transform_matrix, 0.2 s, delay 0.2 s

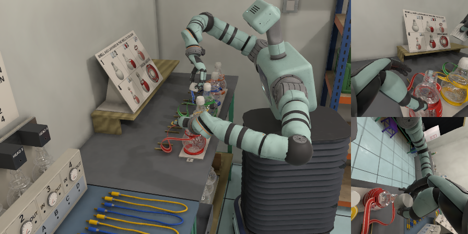R 440 116 1063, 31 20 -93, -51 86 2, 28, tips 12 18 104, 21 59 105, 5 59 105. L 468 242 950, -21 -74 -64, -94 34 -9, 71, tips 13 2 104, 20 -81 105, 5 -81 105. Base. Camera 486 1394 1596, 3 -88 -47, -100 -1 -5
right matrix: -0.804 -0.509 0.308 0.440 -0.467 0.860 0.204 0.116 -0.369 0.020 -0.929 1.063; gripper: 0.028; thumb: 0.012 0.018 0.104; index: 0.021 0.059 0.105; middle: 0.005 0.059 0.105
left matrix: -0.283 -0.936 -0.209 0.468 -0.581 0.341 -0.739 0.242 0.763 -0.088 -0.640 0.950; gripper: 0.071; thumb: 0.013 0.002 0.104; index: 0.020 -0.081 0.105; middle: 0.005 -0.081 0.105
base: 0.000 0.000 0.000

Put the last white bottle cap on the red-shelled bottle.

right matrix: -0.669 -0.691 0.275 0.439 -0.629 0.723 0.287 0.180 -0.397 0.019 -0.918 1.025; gripper: 0.014; thumb: 0.014 0.038 0.099; index: 0.019 0.049 0.102; middle: 0.005 0.051 0.102
left thumb: 0.013 0.003 0.104
